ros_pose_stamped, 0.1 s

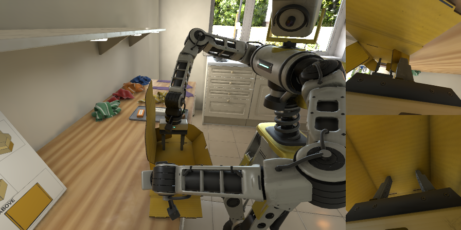R 429 -3 15, 0 0 -100, 100 1 0, 64. L 474 226 43, 11 -76 -65, 99 15 0, 0. Base. Camera 448 740 487, -2 -92 -40, -100 1 2
right_pose: {position: {x: 0.4291, y: -0.0030, z: 0.0149}, orientation: {x: -0.705, y: -0.709, z: 0.000, w: 0.000}}
right_gripper: {position: 0.0644}
left_pose: {position: {x: 0.4735, y: 0.2256, z: 0.0435}, orientation: {x: 0.593, y: 0.687, z: -0.275, w: 0.319}}
left_gripper: {position: 0.0000}
base: {forward: 0.0000, left: 0.0000, turn_left: 0.000}

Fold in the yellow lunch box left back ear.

right_pose: {position: {x: 0.4281, y: -0.0040, z: 0.0080}, orientation: {x: -0.704, y: -0.711, z: 0.003, w: 0.002}}
right_gripper: {position: 0.0646}
left_pose: {position: {x: 0.4628, y: 0.2086, z: 0.0435}, orientation: {x: 0.584, y: 0.694, z: -0.271, w: 0.323}}
left_gripper: {position: 0.0003}
